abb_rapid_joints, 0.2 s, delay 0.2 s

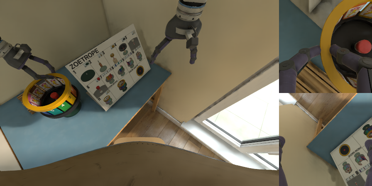R joints 124 9 -102 88 -84 32 78, 392 -118 1043, 0 0 -100, 0 100 0, 126, tips 0 -74 146, 0 74 147. L joints 111 55 -125 68 -68 45 111, 427 415 925, 1 -47 -88, -100 -7 2, 10, tips 0 14 145, 0 -13 145. Torso joints 475. Base. Camera 91 2 1328, 50 0 -86, 0 -100 0
T_ROB_R: MoveAbsJ [124.3,8.7,-102.4,88.5,-84.2,32.4,77.9], vmax, fine, tool0;
T_ROB_R: g_MoveTo 126.1;
T_ROB_R: Set_thumb [0.0,-74.4,146.1];
T_ROB_R: Set_index [0.0,73.7,146.7];
T_ROB_L: MoveAbsJ [111.4,54.6,-125.3,67.7,-67.8,44.7,110.6], vmax, fine, tool0;
T_ROB_L: g_MoveTo 9.7;
T_ROB_L: Set_thumb [0.0,13.6,144.6];
T_ROB_L: Set_index [0.0,-12.7,145.1];
Set_torso [475.4];
Set_base [0.0,0.0,0.0];

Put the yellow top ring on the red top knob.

T_ROB_R: Set_index [0.0,73.6,146.8];
T_ROB_L: MoveAbsJ [110.6,54.7,-125.1,67.6,-67.3,44.5,110.6], vmax, fine, tool0;
T_ROB_L: g_MoveTo 0.0;
T_ROB_L: Set_thumb [0.0,-16.4,126.2];
T_ROB_L: Set_index [0.0,29.3,115.1];
